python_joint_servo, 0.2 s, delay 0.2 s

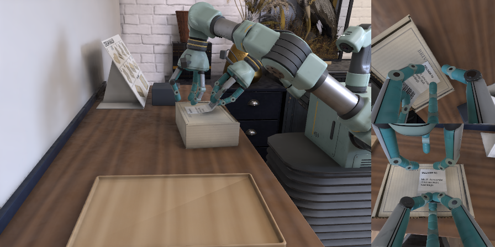R joints 132 22 -92 120 -127 105 2, 469 -34 106, 70 4 -72, -28 -90 -33, 0, tips 0 -8 147, 5 2 148, -8 4 148. L joints 127 -1 -103 51 -103 121 13, 562 -10 119, 16 2 -99, 98 8 16, 41, tips 0 29 147, 25 -14 147, -24 -14 147. Torso joints 95. Base. Camera 641 926 370, -7 -94 -34, -100 7 1
right.servo_j([2.295, 0.376, -1.601, 2.097, -2.218, 1.824, 0.029])
right.gripper.move(0.000)
right.move_thumb(0.000, -0.008, 0.147)
right.move_index(0.005, 0.002, 0.148)
right.move_middle(-0.008, 0.004, 0.148)
left.servo_j([2.218, -0.015, -1.804, 0.890, -1.791, 2.118, 0.233])
left.gripper.move(0.041)
left.move_thumb(0.000, 0.029, 0.147)
left.move_index(0.025, -0.014, 0.147)
left.move_middle(-0.024, -0.014, 0.147)
torso.move(0.095)
base.move(0.000, 0.000, 0.000)

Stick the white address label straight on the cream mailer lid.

right.servo_j([2.288, 0.375, -1.605, 2.106, -2.225, 1.822, 0.040])
right.move_thumb(0.000, -0.001, 0.143)
right.move_index(-0.005, -0.003, 0.141)
right.move_middle(0.003, -0.002, 0.142)
left.servo_j([2.204, -0.047, -1.797, 0.869, -1.792, 2.102, 0.255])
left.move_middle(-0.025, -0.014, 0.147)
